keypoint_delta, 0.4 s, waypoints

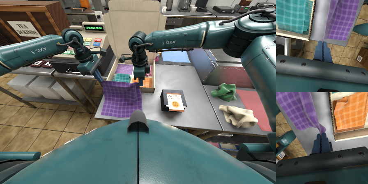R 17 364 344, 7 100 -5, 10 4 99, 2. L -207 354 363, 20 98 -6, -10 -4 -99, 2. Base. Head 0 52. Camera 499, 0 79 62, 100 0 0

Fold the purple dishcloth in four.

R501513477503502533502498524 L500514473503502531503497522 B500500500 E499500
